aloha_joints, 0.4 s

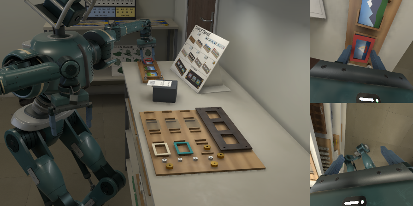R joints 118 72 -100 131 -73 97 -95, 320 -273 939, 0 0 -100, -44 -90 0, 110. L joints 90 121 -89 37 -84 89 -136, -55 809 852, 12 1 -99, -78 -62 -11, 56. Torso joints 281. Base. Camera 1120 -1107 1513, -46 80 -39, 86 51 3
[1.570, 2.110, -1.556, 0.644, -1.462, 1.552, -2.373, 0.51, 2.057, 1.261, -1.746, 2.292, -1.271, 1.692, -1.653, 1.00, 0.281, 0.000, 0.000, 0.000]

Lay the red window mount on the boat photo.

[1.586, 2.111, -1.576, 0.643, -1.462, 1.542, -2.377, 0.43, 2.056, 1.261, -1.746, 2.292, -1.271, 1.692, -1.654, 1.00, 0.281, 0.000, 0.000, 0.000]
